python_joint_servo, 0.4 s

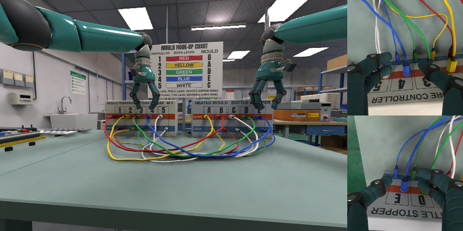R joints 114 67 -59 68 88 -104 -70, 637 -313 145, 9 0 -100, -13 99 -2, 41, tips 0 -29 146, 12 28 147, -12 28 147. L joints 122 49 -65 64 89 -102 -58, 648 152 144, 9 0 -100, 18 98 2, 41, tips 0 30 146, 12 -29 147, -12 -29 147. Torso joints 356. Base. Camera 182 6 126, 100 6 -5, 6 -100 0
right.servo_j([1.991, 1.163, -1.035, 1.186, 1.541, -1.807, -1.219])
right.gripper.move(0.041)
right.move_thumb(0.000, -0.029, 0.146)
right.move_index(0.012, 0.028, 0.147)
right.move_middle(-0.012, 0.028, 0.147)
left.servo_j([2.121, 0.858, -1.132, 1.123, 1.554, -1.776, -1.014])
left.gripper.move(0.041)
left.move_thumb(0.000, 0.030, 0.146)
left.move_index(0.012, -0.029, 0.147)
left.move_middle(-0.012, -0.029, 0.147)
torso.move(0.356)
base.move(0.000, 0.000, 0.000)

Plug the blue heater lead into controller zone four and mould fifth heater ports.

right.servo_j([1.991, 1.221, -1.041, 1.289, 1.588, -1.815, -1.164])
right.gripper.move(0.081)
right.move_thumb(0.000, -0.052, 0.146)
right.move_index(0.012, 0.051, 0.147)
right.move_middle(-0.012, 0.051, 0.147)
left.servo_j([2.128, 0.903, -1.140, 1.219, 1.597, -1.788, -0.954])
left.gripper.move(0.081)
left.move_thumb(0.000, 0.052, 0.146)
left.move_index(0.012, -0.051, 0.147)
left.move_middle(-0.012, -0.051, 0.147)
